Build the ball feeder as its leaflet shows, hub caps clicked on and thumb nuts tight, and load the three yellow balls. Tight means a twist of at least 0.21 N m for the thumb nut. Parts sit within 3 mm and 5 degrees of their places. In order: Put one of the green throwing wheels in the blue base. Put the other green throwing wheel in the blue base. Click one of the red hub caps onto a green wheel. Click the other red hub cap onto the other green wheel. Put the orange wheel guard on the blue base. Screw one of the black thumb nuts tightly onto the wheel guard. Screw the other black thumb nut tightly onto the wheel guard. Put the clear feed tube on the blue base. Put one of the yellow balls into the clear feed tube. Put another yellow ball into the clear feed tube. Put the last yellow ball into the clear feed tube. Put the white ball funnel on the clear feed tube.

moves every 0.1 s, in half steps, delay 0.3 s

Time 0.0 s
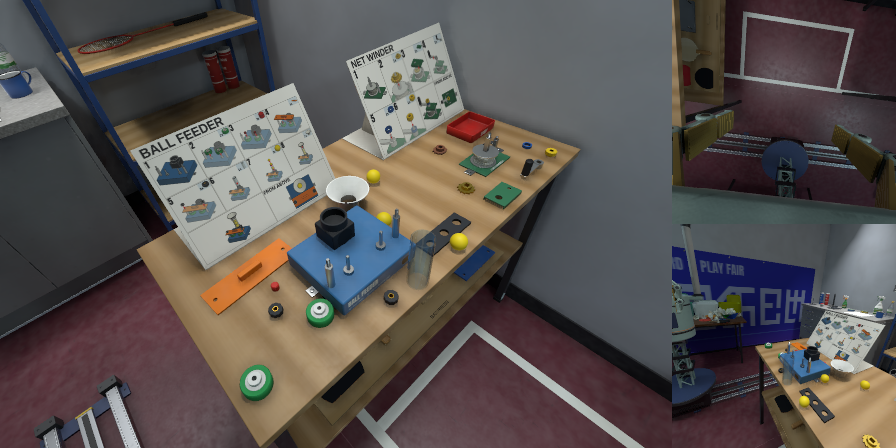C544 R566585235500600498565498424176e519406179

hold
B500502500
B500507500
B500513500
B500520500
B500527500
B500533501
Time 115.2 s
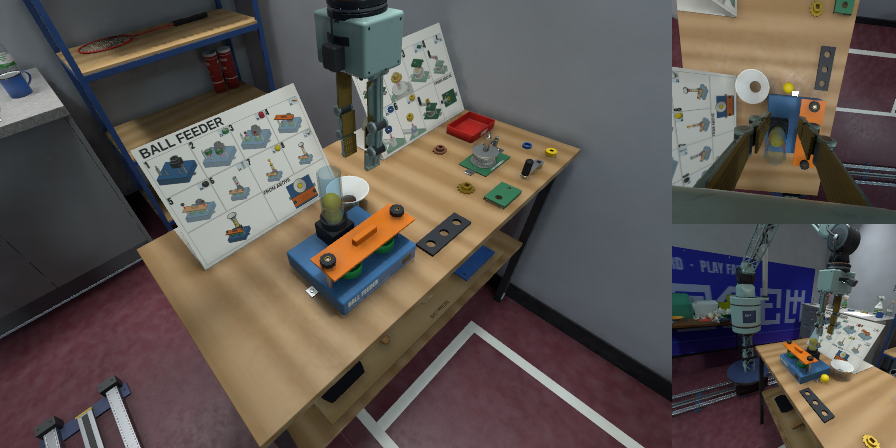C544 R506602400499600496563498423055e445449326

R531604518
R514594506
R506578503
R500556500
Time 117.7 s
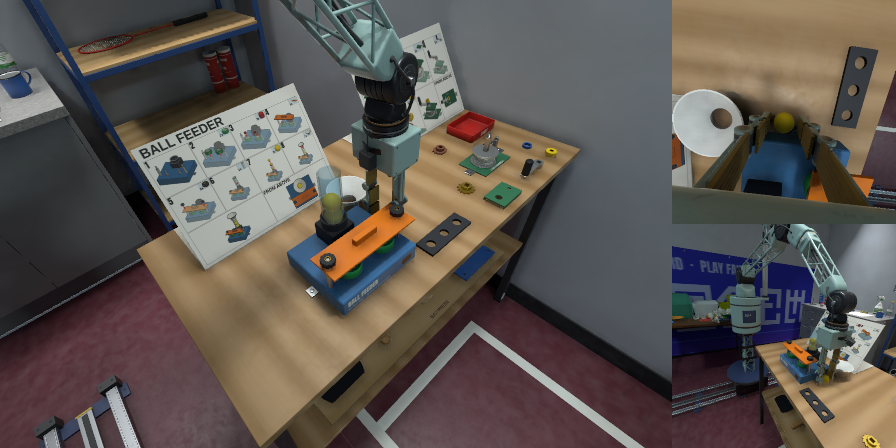C544 R516650406500600498565499424055e458486338

hold
hold
hold
R500490500
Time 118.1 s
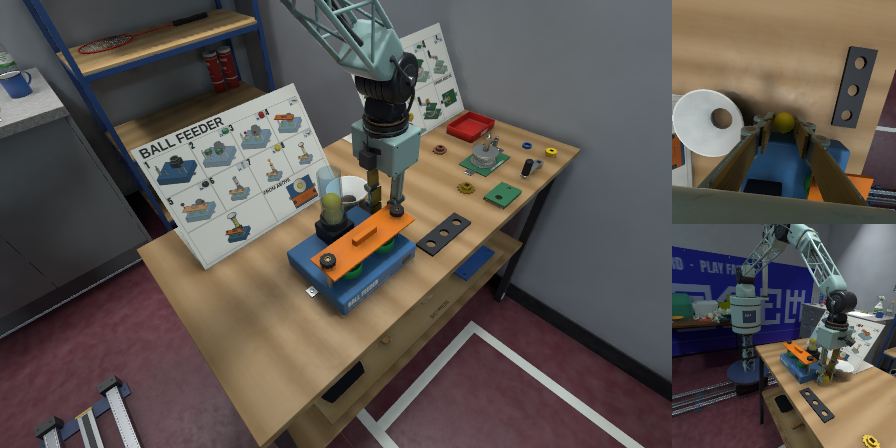C544 R516650406500600498565499424038e458486338

R500470500
R499440499500500500490
R496412498
R497396497
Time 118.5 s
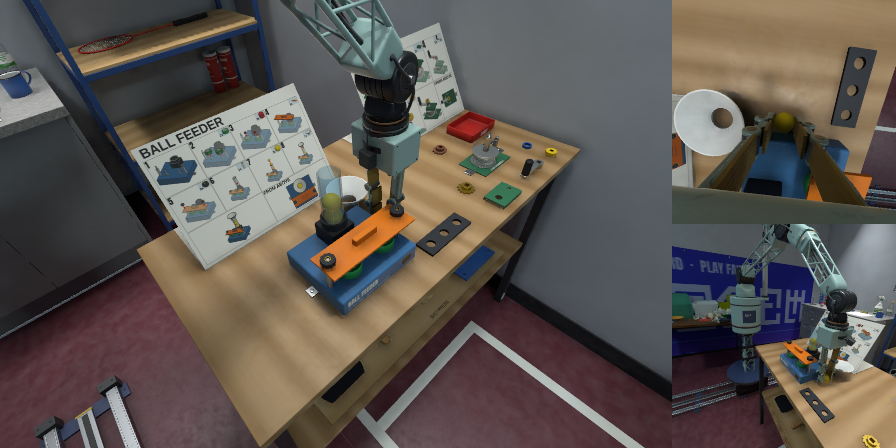C544 R517647406500600498565499424038e458484337

R501394499
R492398494497498503500
R475402485497496503500
R460404477
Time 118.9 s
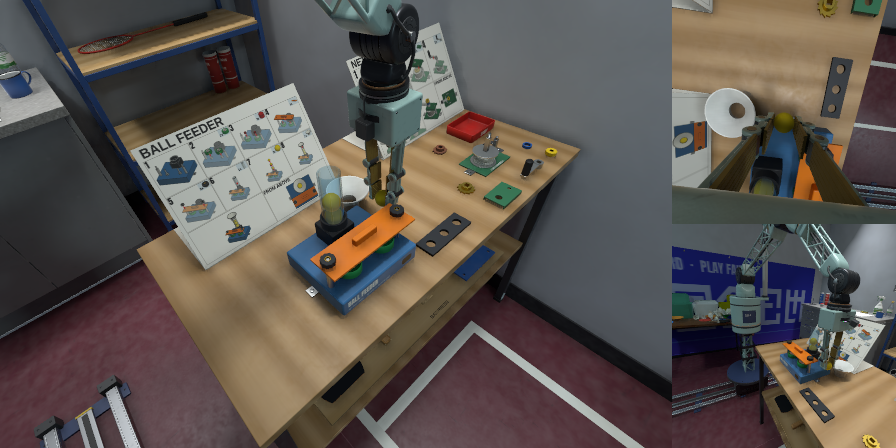C544 R516626406501600499565499424038e454469332

R456408473497496503500
R453410470
R454412472496496504500
R453414470496496504500
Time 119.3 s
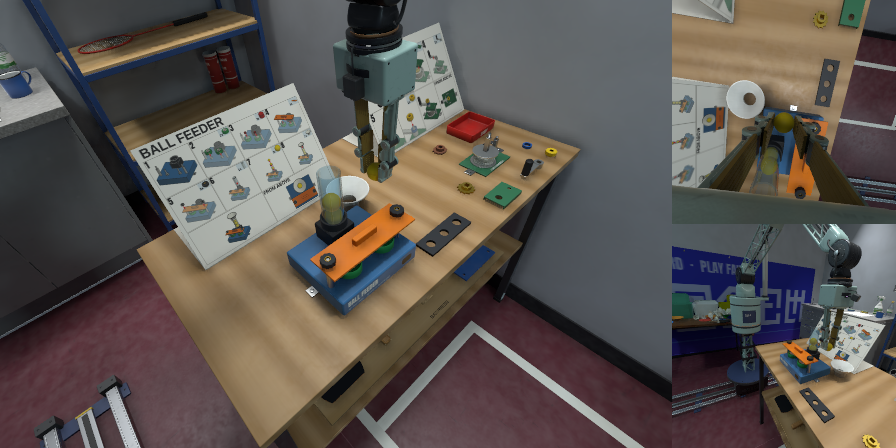C544 R509605401502600500567499426038e446450326

R449420469496496504500
R442446464497494503500
R433490461497494503500
R446528468497496503500
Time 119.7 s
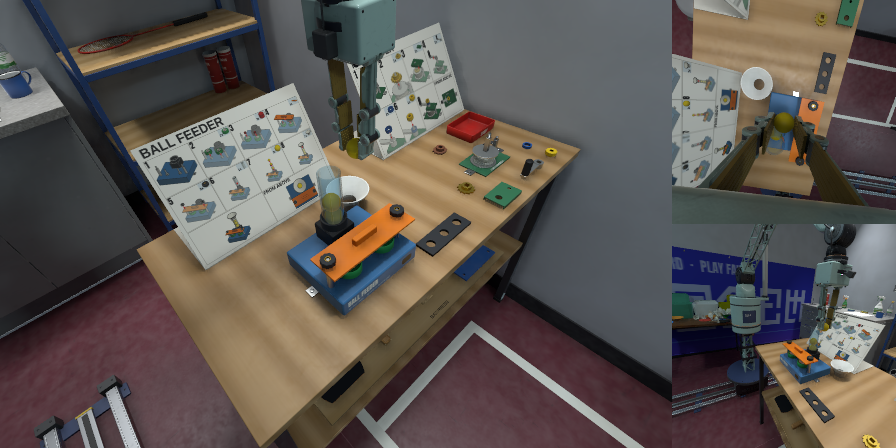C544 R498586395501600499569499428038e436433317

R469546482
R490542493
R499534499
R500522500
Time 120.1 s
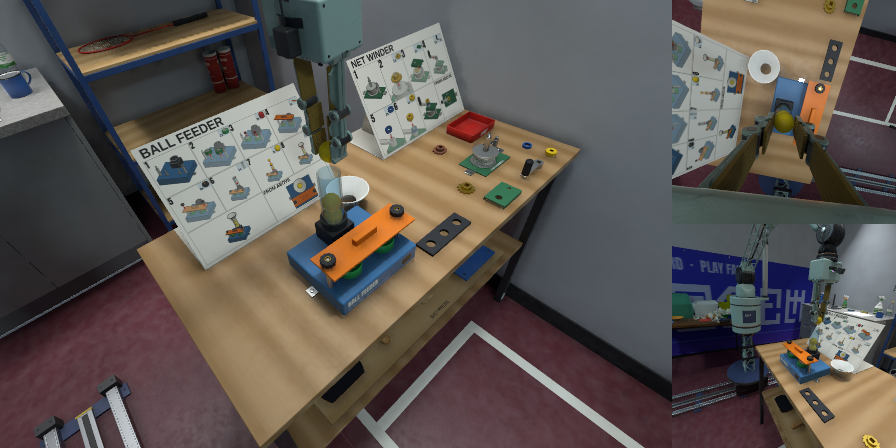C544 R487589388501600499572498430038e431428315

R500516500
R501510499
hold
hold
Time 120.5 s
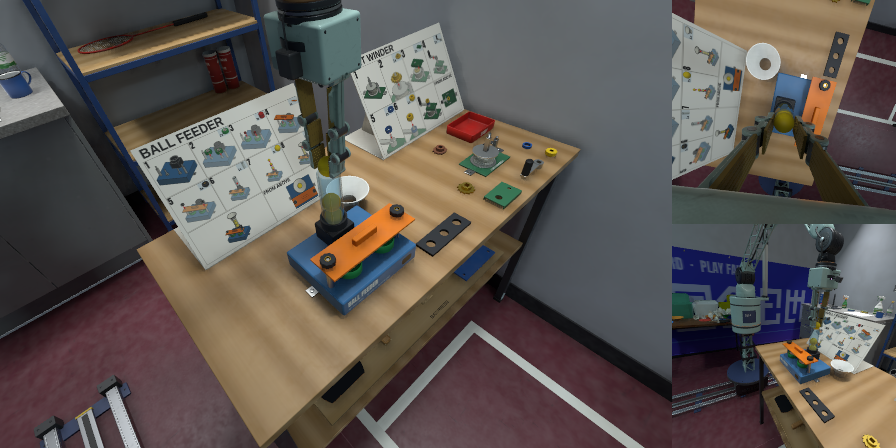C544 R487595388500600498572499430038e433431317

hold
R499500501500500500540
R499500501500500500540
R500500500500500500540
R501500499500500500540
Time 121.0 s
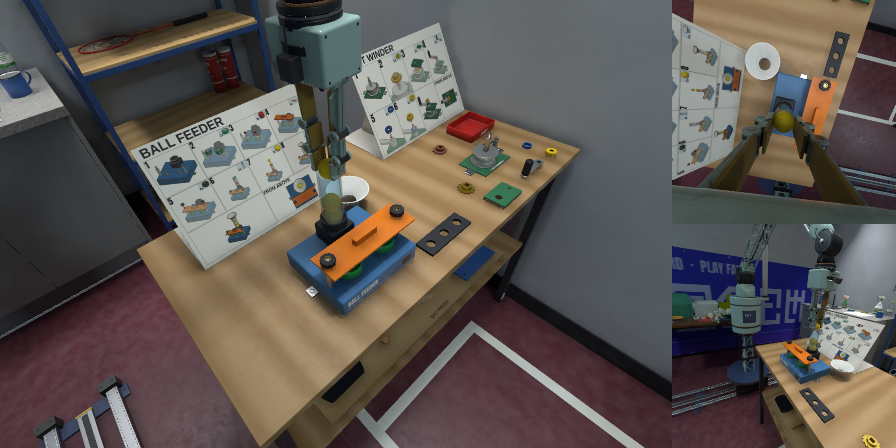C544 R487595388500600498572499430038e433431317

R500500500500500500540
R500498500500500500540
R500498500500500500534
R500500500
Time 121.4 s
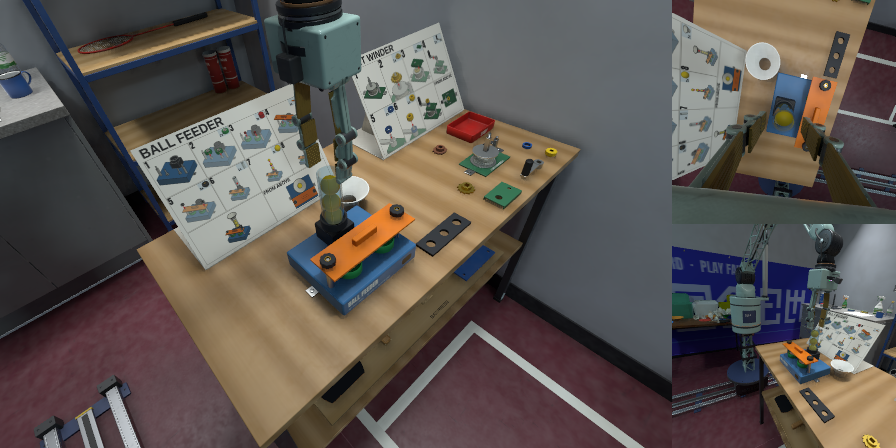C544 R487595388500600498572499430085e433431317

hold
hold
R503506509500498500500
R505520523
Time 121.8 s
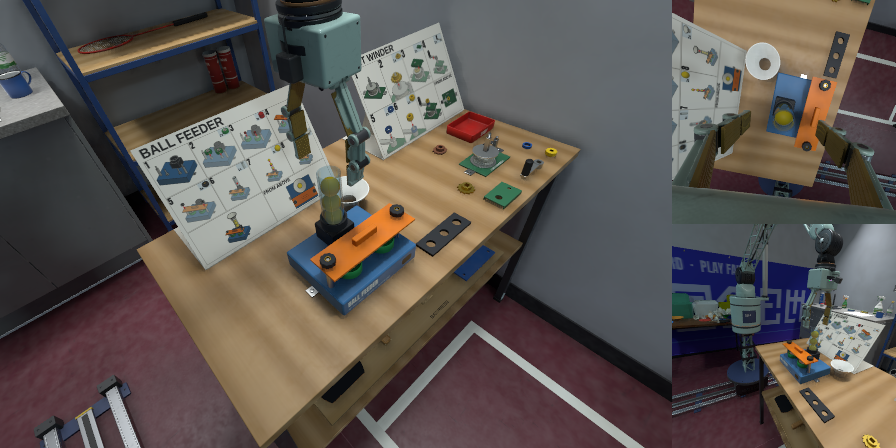C544 R487595388500600498572499430126e433431317

R508540541500498500500
R511558558500496500500
R516568570500496500500
R516572576501496499500
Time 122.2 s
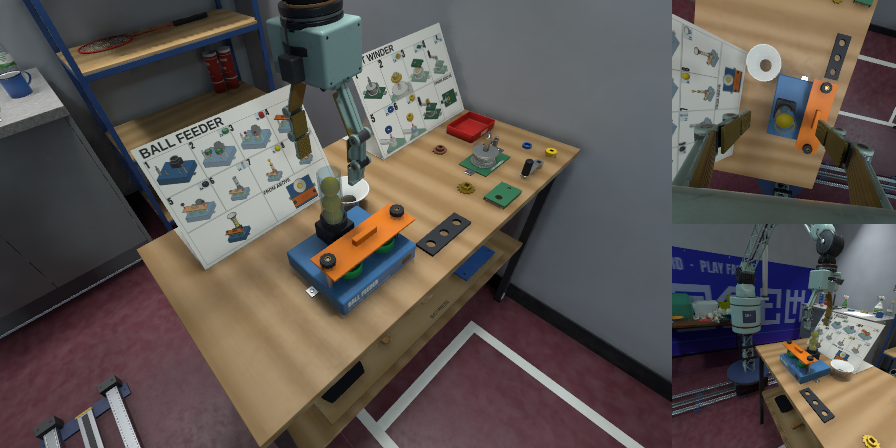C544 R488598391500600498572499431126e435436321

R514570577503494497500
R513570578503494497500
R514570577503496497500
R514568574506496497500
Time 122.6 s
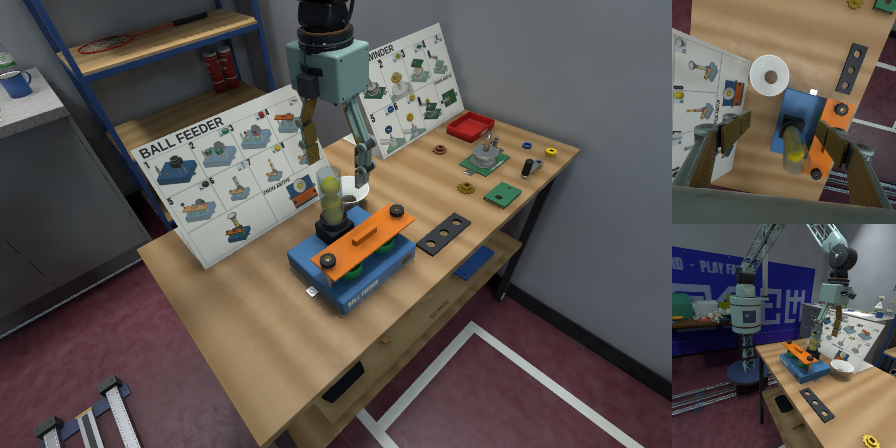C544 R491612406499600496575498433126e439455334

R511560561506496497500
R510550543
R506540524506498497500
R502530511
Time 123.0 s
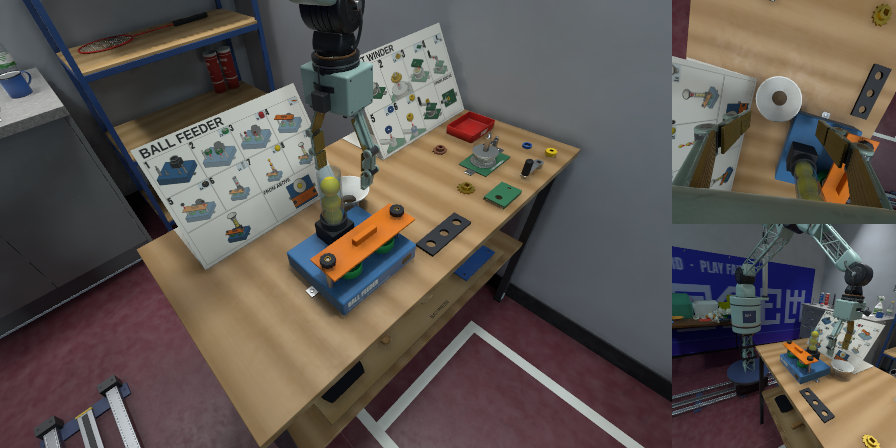C544 R494627422499600496577498436126e441475345

R501522504
R500514500
R501508499
hold
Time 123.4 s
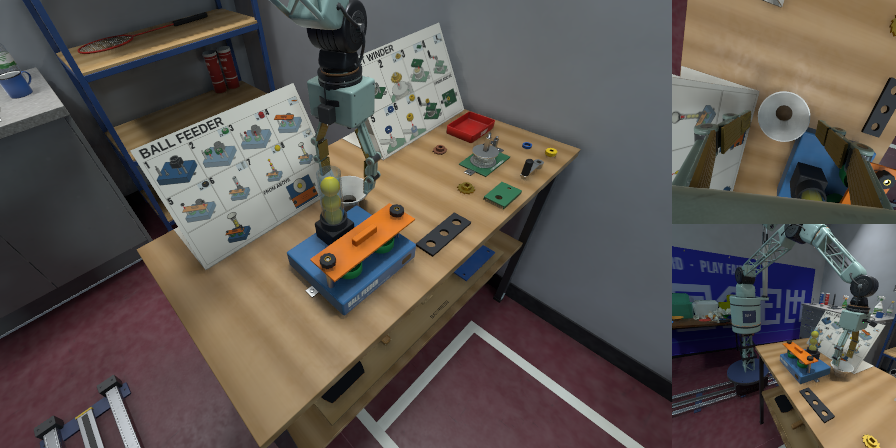C544 R495635427499600497578498437126e442481348

R500500500
hold
hold
R501514501
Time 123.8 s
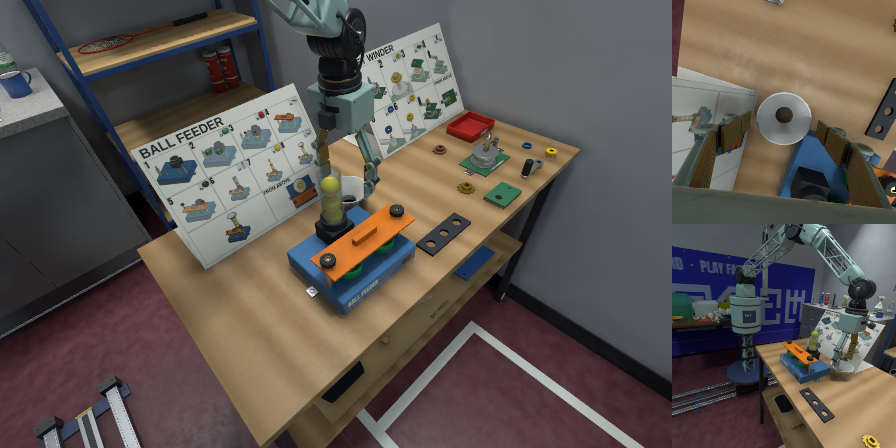C544 R495637427500600498578499437126e442481347

R501526501
R500530503
R499522501
R499514501
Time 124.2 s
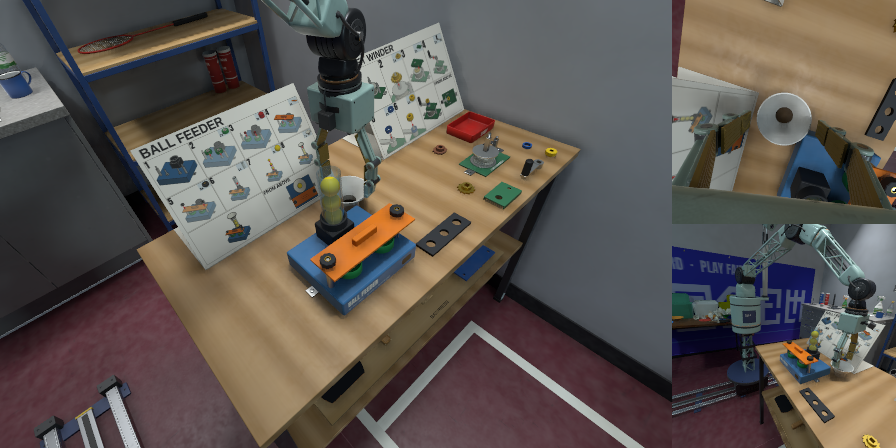C544 R495638427500600498578499437126e443484348

R500512500
hold
hold
hold
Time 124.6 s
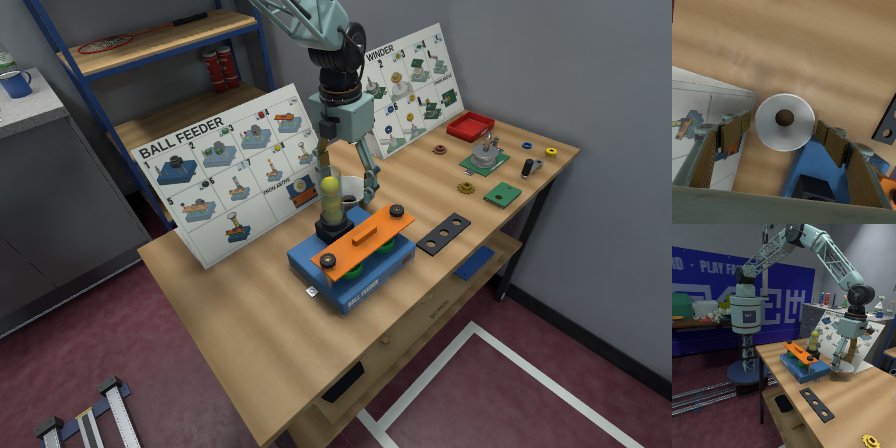C544 R495643428500600498578499437126e443486349

R500500500500500500475
hold
hold
hold
hold
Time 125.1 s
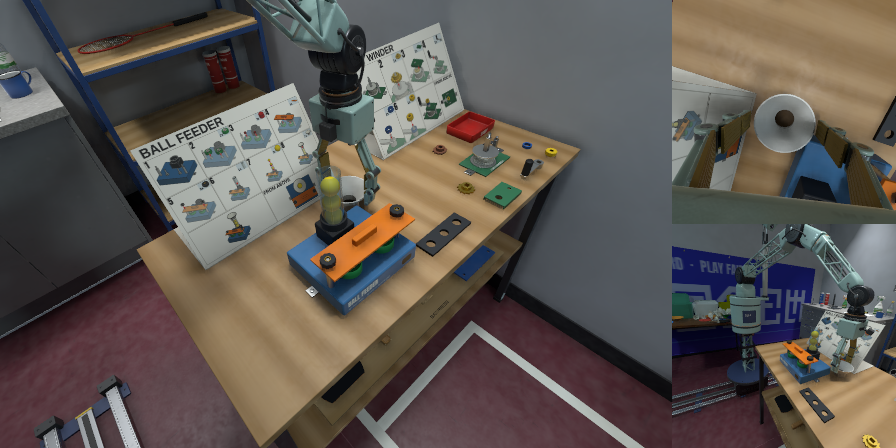C544 R495643428500600498578499437125e443486349

hold
R500490500
R500472500500500500490
R499442499
